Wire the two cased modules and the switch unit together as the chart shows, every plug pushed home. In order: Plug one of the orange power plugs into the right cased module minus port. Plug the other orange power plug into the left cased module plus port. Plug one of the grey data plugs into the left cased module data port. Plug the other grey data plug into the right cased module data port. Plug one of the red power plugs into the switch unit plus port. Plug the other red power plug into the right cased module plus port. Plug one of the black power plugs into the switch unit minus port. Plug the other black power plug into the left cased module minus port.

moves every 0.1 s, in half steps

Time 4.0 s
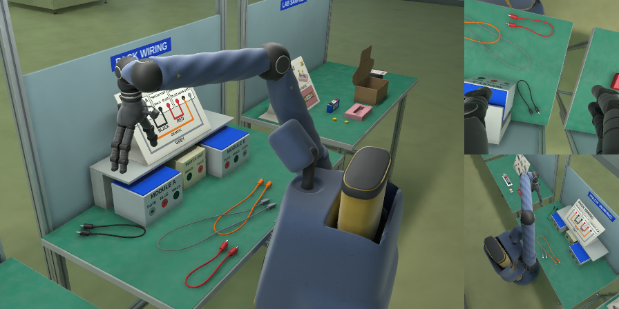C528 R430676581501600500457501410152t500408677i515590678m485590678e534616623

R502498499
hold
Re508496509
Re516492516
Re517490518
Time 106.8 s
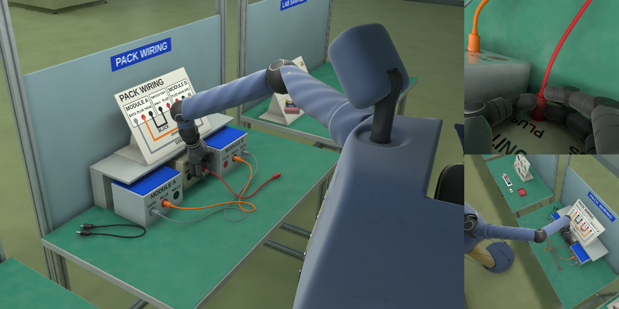C528 R473767713523590537462543418009t500482661i515512660m485514663e548638653

R509456470t500502496i500504498m500501496
R519436453499502502500t500492497i500512499m500511497
R534430448497510505500t500487500i500517502m500515499
R548450459493520507500
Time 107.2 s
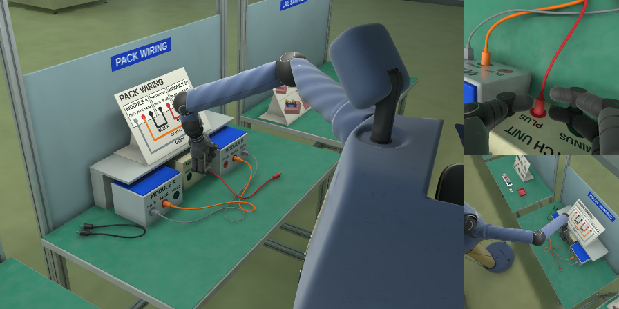C528 R478756705522591535458541419026t500475658i515523660m485523660e556633656

R553470479488534512500e554494515
R558484493483546516500m500502500e561504516
R562488498484554523500t500499500e582510520
R569486498484558526500
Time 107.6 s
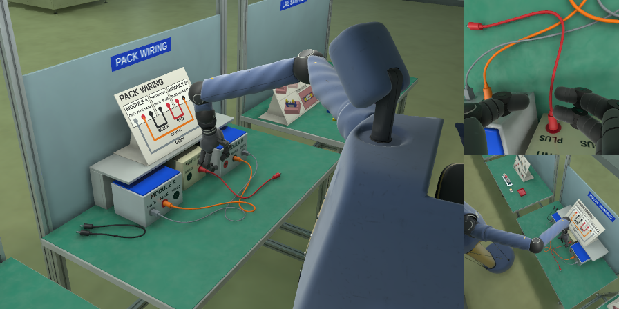C528 R490753703518596519429527435034t500471659i515527660m485527660e571631660

R576486495488560528500
R579490497491560530500
R586502501496562526500
R592512507498564522500
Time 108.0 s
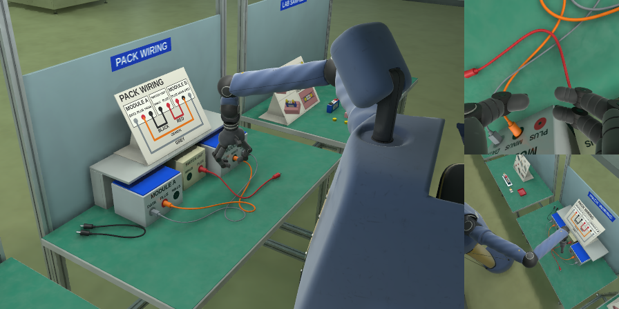C528 R506753703506599510405508471034t500471659i515527660m485527660e598635663

R595520514501564517500
R600528524503564511500
R601532534503564507500
R605536539501564503500
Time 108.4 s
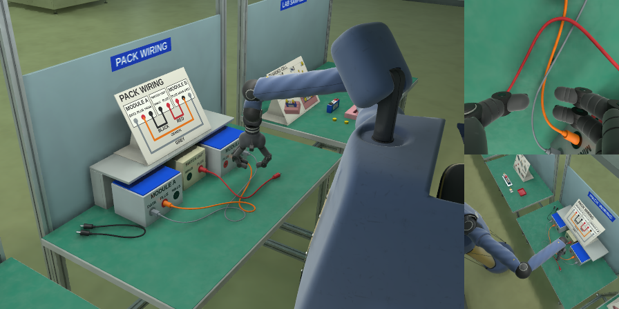C528 R527760710503600510402501518034t500471659i515527660m485527660e619641661

R606536542502564501500
R602536539503560499500
R586528532504550498500e524504496
R565520521501538498500
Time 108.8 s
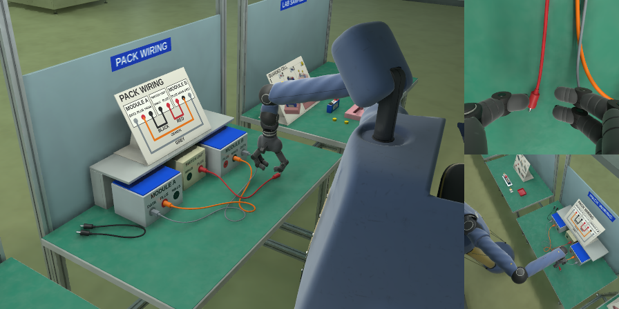C528 R546767718507599509416501555034t500471659i515527660m485527660e629643659

R531506510501520498500
R512502500
hold
R502496497500500500500
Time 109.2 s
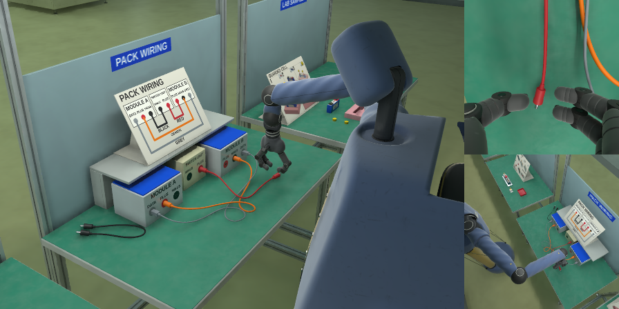C528 R549768719508599508420501559034t500471659i515527660m485527660e630643659

R503500499
R511524505502502501500
R520550510503504499500
R516556508
